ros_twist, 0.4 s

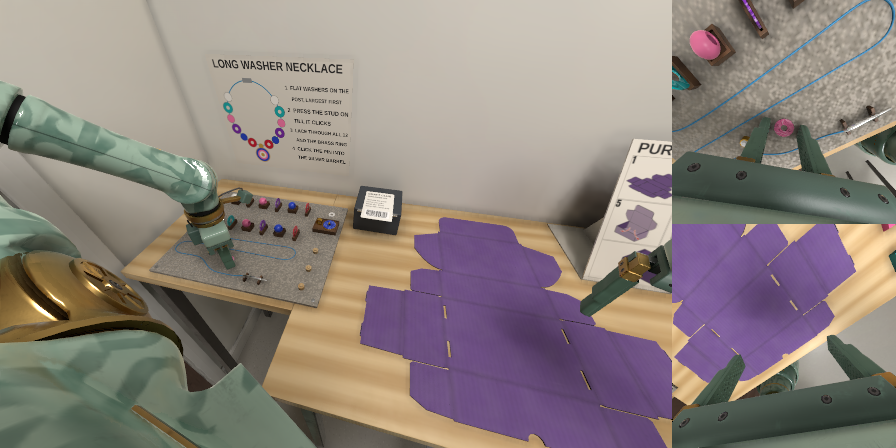R 467 -162 176, 0 0 -100, 0 -100 0, 110. L 282 484 13, 0 0 -100, -34 -94 0, 37. Base. Head 38 42. Camera 147 52 453, 58 46 -67, 62 -79 0

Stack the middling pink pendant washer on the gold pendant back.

right_twist: {linear: {x: 0.000, y: 0.000, z: 0.000}, angular: {x: 0.00, y: 0.00, z: 0.00}}
right_gripper: {position: 0.110}
left_twist: {linear: {x: 0.001, y: 0.000, z: -0.005}, angular: {x: 0.00, y: 0.00, z: 0.00}}
left_gripper: {position: 0.021}
cmd_vel: {linear: {x: 0.000, y: 0.000}, angular: {z: 0.000}}
head: {pan: 0.00, tilt: 0.00}
